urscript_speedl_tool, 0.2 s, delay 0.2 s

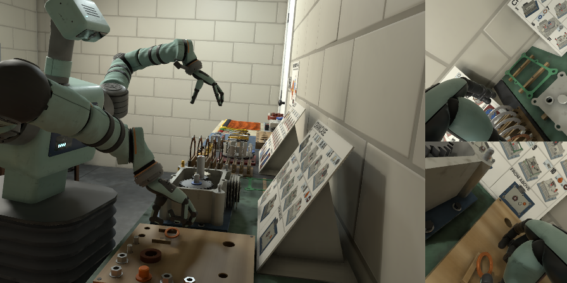R -68 341 786, 0 100 1, 99 0 -16, 27, tips 13 12 91, 13 67 92, 5 36 62. L -16 110 1353, 0 100 0, -99 0 12, 81, tips 13 10 103, 18 -89 104, 3 -90 105. Camera 1241, 1 18 98, 100 -6 0

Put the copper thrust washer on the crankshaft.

speedl(in_tool([0.002, 0.000, 0.005, 0.00, 0.00, 0.00]), a=5) # right
rq_move(170) # right
set_thumb([0.000, 0.000, 0.000]) # right
set_index([0.000, 0.000, 0.000]) # right
set_middle([0.000, 0.000, 0.000]) # right
speedl(in_tool([0.000, 0.000, 0.000, 0.00, 0.00, 0.00]), a=5) # left
rq_move(0) # left
set_thumb([0.000, 0.000, 0.000]) # left
set_index([0.000, 0.000, 0.000]) # left
set_middle([0.000, 0.000, 0.000]) # left
